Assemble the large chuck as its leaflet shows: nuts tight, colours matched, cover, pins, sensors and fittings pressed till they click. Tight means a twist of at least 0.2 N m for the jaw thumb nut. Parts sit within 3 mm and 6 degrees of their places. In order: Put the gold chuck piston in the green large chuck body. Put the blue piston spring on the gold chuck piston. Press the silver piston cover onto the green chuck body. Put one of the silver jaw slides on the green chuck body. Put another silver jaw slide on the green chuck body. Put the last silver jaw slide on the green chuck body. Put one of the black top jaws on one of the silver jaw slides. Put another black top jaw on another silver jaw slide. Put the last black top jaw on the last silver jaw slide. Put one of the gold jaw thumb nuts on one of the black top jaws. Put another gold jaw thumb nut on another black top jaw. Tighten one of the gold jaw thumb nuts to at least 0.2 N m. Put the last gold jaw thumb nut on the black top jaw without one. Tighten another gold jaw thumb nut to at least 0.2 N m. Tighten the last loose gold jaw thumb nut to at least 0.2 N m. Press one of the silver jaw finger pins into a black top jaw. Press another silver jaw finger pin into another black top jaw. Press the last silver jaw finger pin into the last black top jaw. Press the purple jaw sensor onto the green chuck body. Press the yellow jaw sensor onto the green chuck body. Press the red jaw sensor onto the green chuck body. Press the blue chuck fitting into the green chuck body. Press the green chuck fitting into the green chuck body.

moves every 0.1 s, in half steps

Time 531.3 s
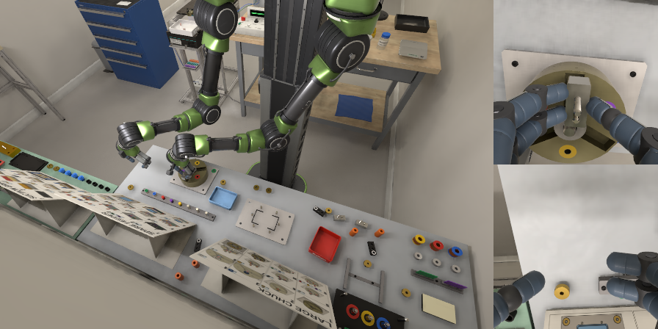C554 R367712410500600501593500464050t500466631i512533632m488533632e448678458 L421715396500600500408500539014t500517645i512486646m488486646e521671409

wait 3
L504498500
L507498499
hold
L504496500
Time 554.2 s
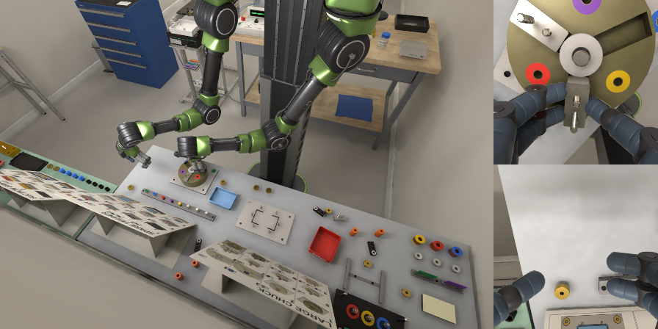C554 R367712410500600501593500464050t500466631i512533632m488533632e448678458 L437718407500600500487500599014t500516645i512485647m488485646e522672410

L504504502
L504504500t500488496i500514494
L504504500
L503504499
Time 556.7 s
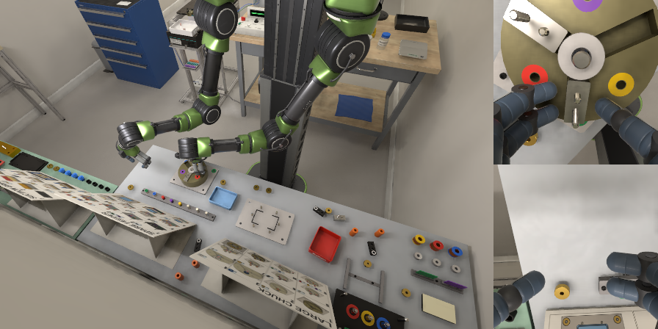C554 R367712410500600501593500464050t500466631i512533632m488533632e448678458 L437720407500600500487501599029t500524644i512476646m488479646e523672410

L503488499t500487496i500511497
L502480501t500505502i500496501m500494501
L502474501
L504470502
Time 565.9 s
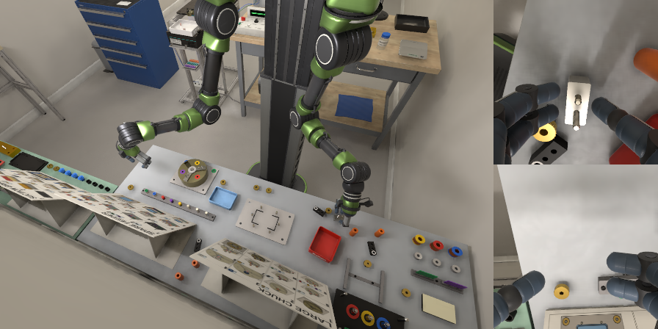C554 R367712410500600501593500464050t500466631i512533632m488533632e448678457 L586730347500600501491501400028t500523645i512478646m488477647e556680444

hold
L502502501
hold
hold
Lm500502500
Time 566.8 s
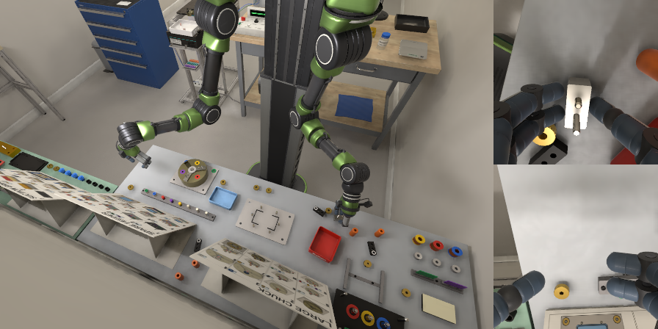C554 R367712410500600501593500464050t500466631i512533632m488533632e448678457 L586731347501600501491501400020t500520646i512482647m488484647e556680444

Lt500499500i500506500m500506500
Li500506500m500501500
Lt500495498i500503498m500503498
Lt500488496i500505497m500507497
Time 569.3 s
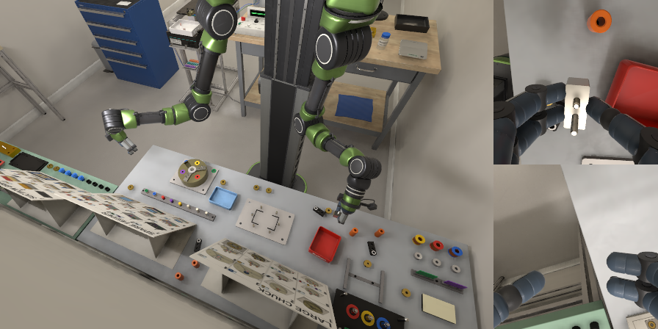C554 R347712433500600499581500441050t500466631i512533632m488533632e437675460 L580714342500600500456500410014t500517645i512485647m488485647e560682435

L475494483499540502500
L473492483499540502500
L475494483499540502500
L475492483500542500500
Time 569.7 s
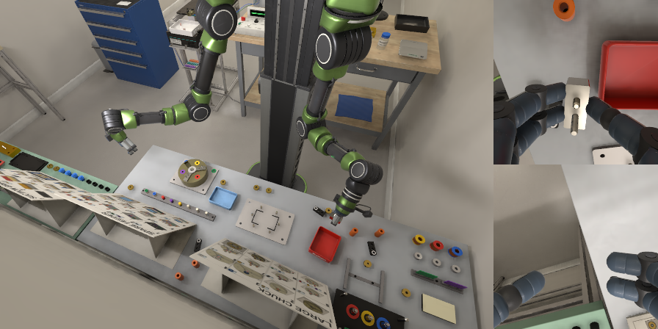C554 R347712433500600500581500441050t500466631i512533632m488533632e437675460 L576713339500600500437500423014t500517645i512485647m488485647e562682431

L474494485500542500500
L472494484500540500500
L472494484499540502500
L472494484497540501500
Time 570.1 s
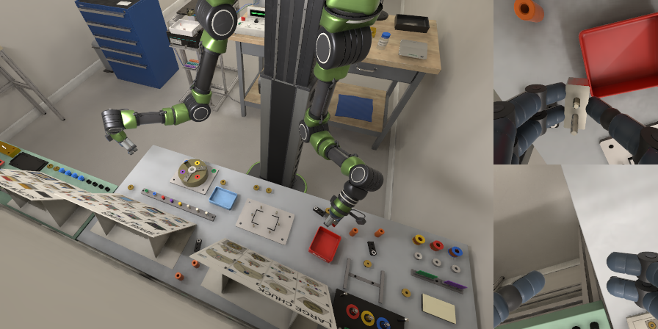C554 R347712433500600500581500441050t500466631i512533632m488533632e437675460 L571712336500600500420500440014t500517645i512485647m488485647e564683426

L471492486496540500500
L470492488493542501500
L469492490491542500500
L471492491487542500500
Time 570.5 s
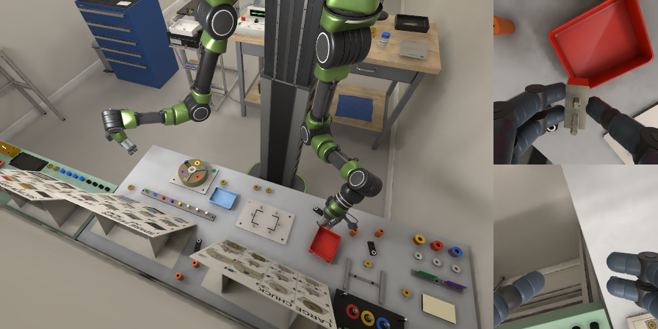C554 R347712433500600500581500441050t500466631i512533632m488533632e437675460 L566711333500600497408499460014t500517645i512485647m488485647e565683422

L469494492483540499500
L469494492480540499500
L469494492479540499500
L470492492477540498500
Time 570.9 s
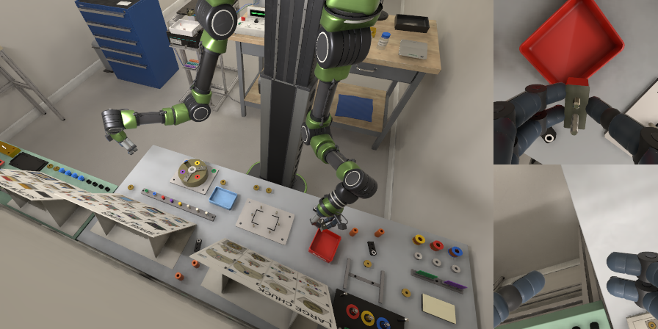C554 R347712433500600500581500441050t500466631i512533632m488533632e437675460 L561710331499599486401497483014t500517645i512485647m488485647e565683422

L469492492475540497500
L468494493473540496500
L468494493473540496500
L469494496473540496500
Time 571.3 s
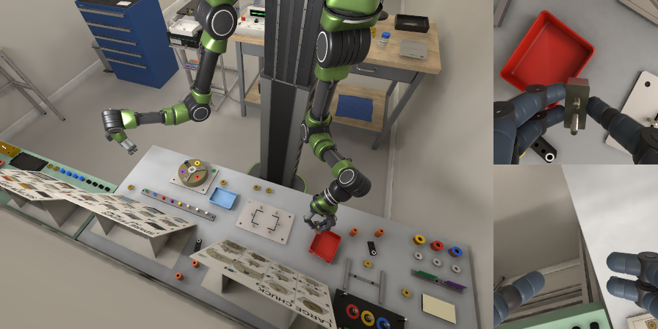C554 R347712433500600500581500441050t500466631i512533632m488533632e437675460 L555709329497596472400499507014t500517645i512485647m488485647e565683425

L469494496476540495500
L469496496477538493500
L467496495477538493500t500486495i500513495
L466496497477538493500
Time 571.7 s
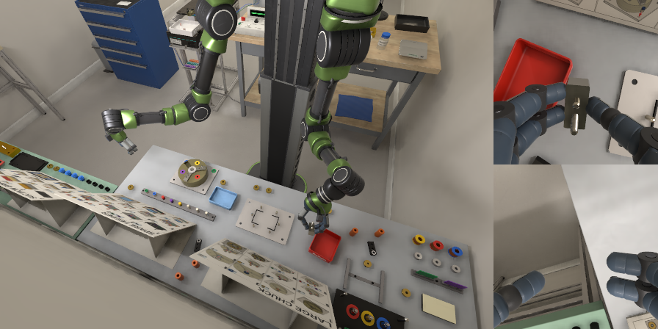C554 R347712433500600500581500441050t500466631i512533632m488533632e437675460 L549709328493591460404505529014t500517645i512485647m488485647e565683427

L466494497477538491500
L466494497477538491500
L466494497478536490500
L465494499478536490500
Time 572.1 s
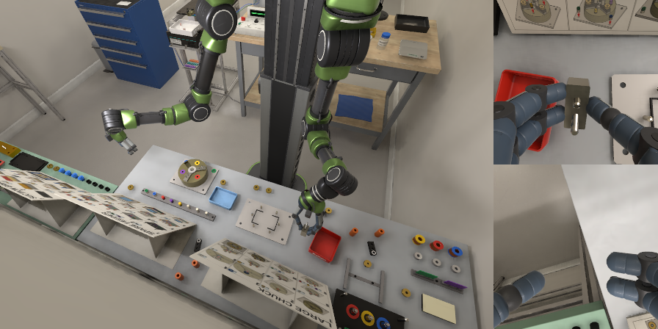C554 R347712433500600500581500441050t500466631i512533632m488533632e437675460 L543708327488586451413515547014t500517645i512485647m488485647e565683428

L465494499478536490500
L465496499478536490500
L465496499479536488500
L464496501480534486500
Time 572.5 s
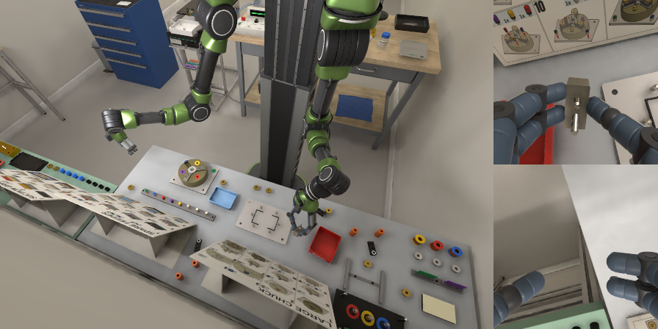C554 R347712433500600500581500441050t500466631i512533632m488533632e437675460 L537707326482581444426527562014t500517645i512485647m488485647e566683429

L464494501482534487500
L462494502482534487500
L462496502480538486500
L459496503479540483500
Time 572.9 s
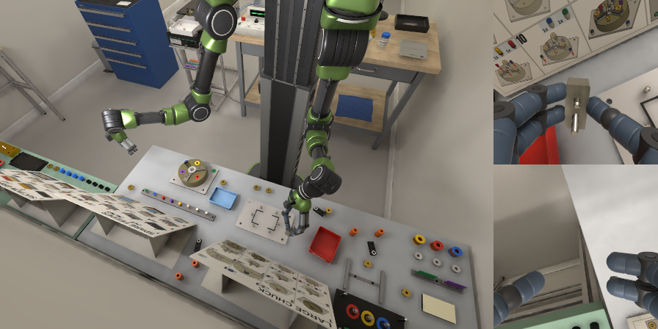C554 R347712433500600500581500441050t500466631i512533632m488533632e437675460 L530707326477576439442540571014t500517645i512485647m488485647e567683429

L456496503480540482500
L454494504480540482500
L453496506480540482500
L452496508481540480500
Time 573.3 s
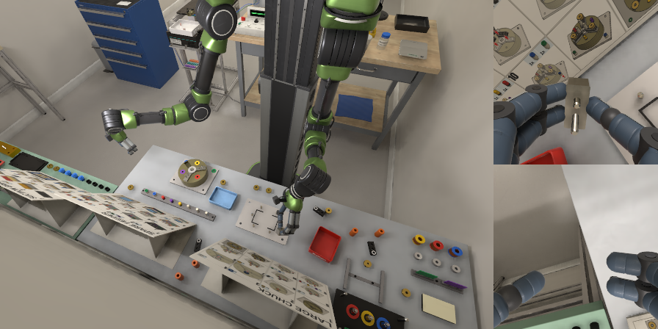C554 R347712433500600500581500441050t500466631i512533632m488533632e437675460 L522706326470571437464553577014t500517645i512485647m488485647e568683427

L452496508481540480500
L452494508481540480500
L453496511481540480500
L453496511481540480500
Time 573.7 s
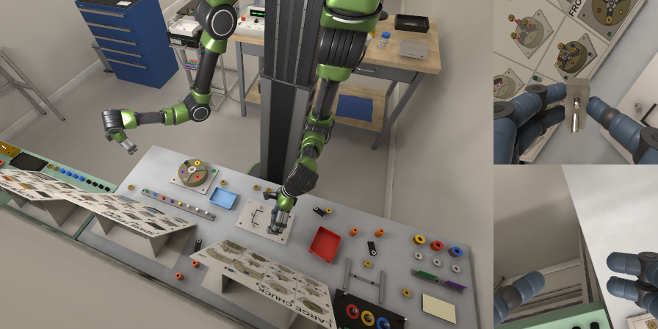C554 R347712433500600500581500441050t500466631i512533632m488533632e437675460 L514705327464568436489565575014t500517645i512485647m488485647e568683425

L452496513482540478500
L452496513482538478500
L454496513483538476500
L453496515484538477500
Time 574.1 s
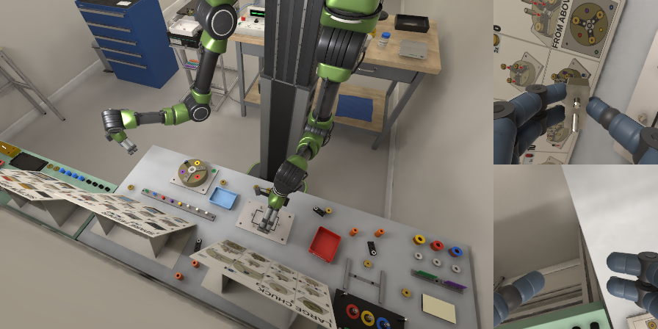C554 R347712433500600500581500441050t500466631i512533632m488533632e437675460 L505705329459567438515572568014t500517645i512485647m488485647e567683423

L453494515484538479500
L452496517484538479500
L452496517482538478500
L451496519482540478500
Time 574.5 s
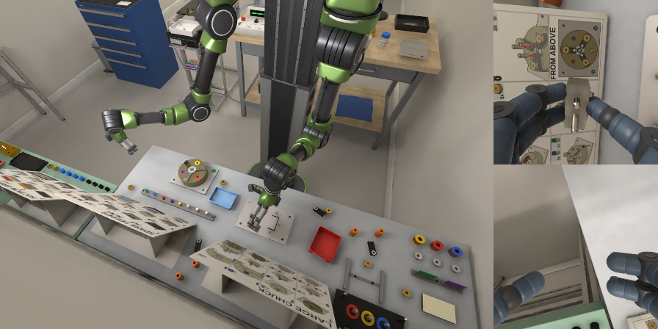C554 R347712433500600500581500441050t500466631i512533632m488533632e437675460 L497705332454567441538575555014t500517645i512485647m488485647e565683420

L453496520482540478500
L454496522482538478500
L454496522481538480500
L457496521482536482500
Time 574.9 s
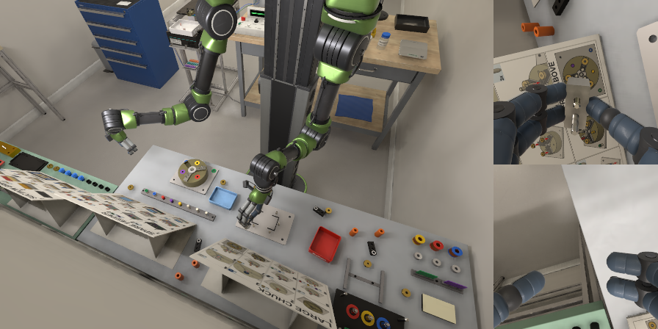C554 R347712433500600500581500441050t500466631i512533632m488533632e437675460 L488704335450567445558573536014t500517645i512485647m488485647e563683418

L470498517488526488500
hold
hold
hold
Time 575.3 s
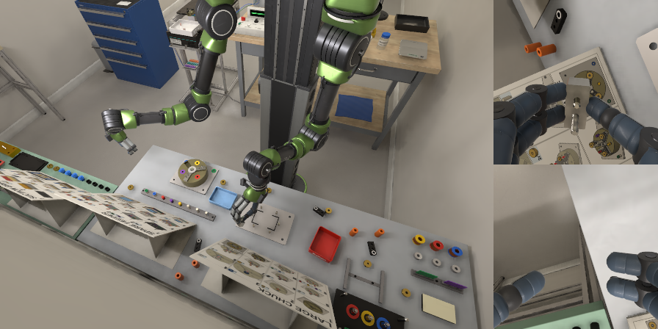C554 R347712433500600500581500441050t500466631i512533632m488533632e437675460 L484704337447567447565571525014t500517645i512485647m488485647e562683417

hold
hold
hold
R504496500 L504496500
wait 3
L499498502498502499500
